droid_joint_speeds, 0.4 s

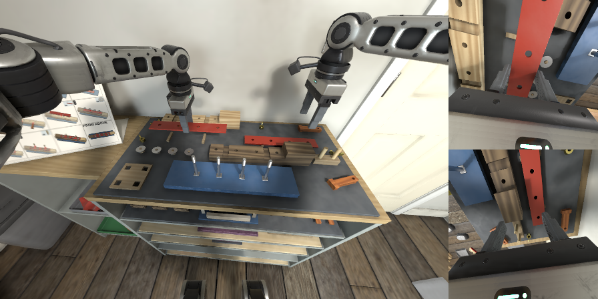R joints 111 42 -110 79 106 -88 128, 520 -261 164, 0 0 -100, 100 -7 0, 70. L joints 101 18 -109 60 106 -82 -55, 570 132 100, 0 1 -100, -100 8 0, 48. Torso joints 405. Base. Head 0 45. Camera 122 0 420, 71 0 -71, 0 -100 0

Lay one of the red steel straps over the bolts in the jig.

[0.00, 0.00, 0.00, 0.00, 0.00, 0.00, 0.00, 0.36, 0.28, -0.02, 0.08, 0.93, 0.07, 0.03, 0.91, 0.66, 0.000, 0.000, 0.000, 0.000, 0.00, 0.00]
